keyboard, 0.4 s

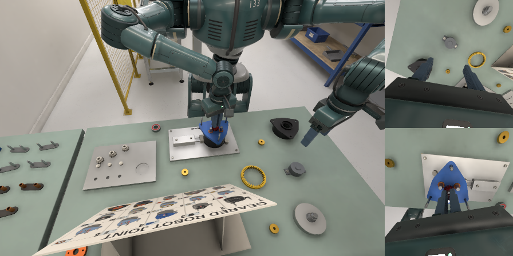R 85 495 446, 0 100 -1, -90 -1 -43, 7. L 365 419 322, 1 100 1, -88 1 -47, 73. Base. Camera 605, -1 76 65, 100 1 0

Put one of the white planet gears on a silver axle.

R> a26 r38 s3 z20
